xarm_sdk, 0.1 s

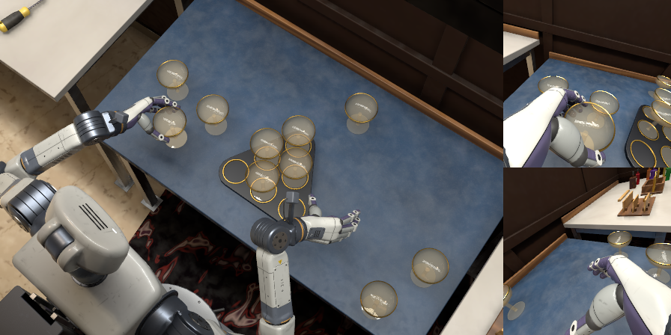R 553 -246 925, 73 25 -64, 31 -95 -2, 96, tips 15 -13 123, 21 106 124, 4 106 126, -13 107 121, -28 104 102. L 464 233 910, 34 -66 -67, -89 -47 0, 79, tips 15 -1 124, 21 -97 125, 4 -94 126, -13 -91 122, -28 -91 109. Base. Camera 39 -521 2560, 26 28 -92, 65 -76 -5
right.set_servo_cartesian([553.1, -246.0, 925.3, -177.8, -50.4, 16.4])
right.set_gripper_position(850)
right.move_thumb(15.4, -12.7, 122.9)
right.move_index(21.3, 106.4, 123.7)
right.move_middle(4.0, 106.4, 125.6)
right.move_ring(-12.8, 106.6, 121.4)
right.move_little(-28.1, 104.1, 101.8)
left.set_servo_cartesian([463.5, 233.1, 910.1, 179.8, -48.0, -62.1])
left.set_gripper_position(702)
left.move_thumb(14.7, -1.3, 124.2)
left.move_index(20.9, -97.5, 125.0)
left.move_middle(3.9, -93.6, 125.6)
left.move_ring(-12.5, -90.5, 121.9)
left.move_little(-27.7, -91.1, 108.6)
base.move(0.0, 0.0, 0.0)

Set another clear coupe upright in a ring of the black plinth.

right.set_servo_cartesian([554.5, -305.5, 928.3, -178.3, -49.6, 16.0])
right.move_thumb(15.4, -13.2, 123.0)
right.move_index(21.3, 106.3, 124.3)
right.move_middle(4.0, 105.8, 125.5)
right.move_ring(-12.7, 106.4, 121.2)
left.set_servo_cartesian([470.4, 190.8, 918.7, 179.8, -47.9, -64.2])
left.set_gripper_position(569)
left.move_thumb(15.0, -15.1, 125.1)
left.move_index(20.4, -88.8, 126.4)
left.move_middle(3.9, -91.0, 125.6)
left.move_ring(-12.5, -90.7, 121.9)
left.move_little(-28.0, -92.1, 108.7)
base.move(-0.2, 0.0, 0.0)
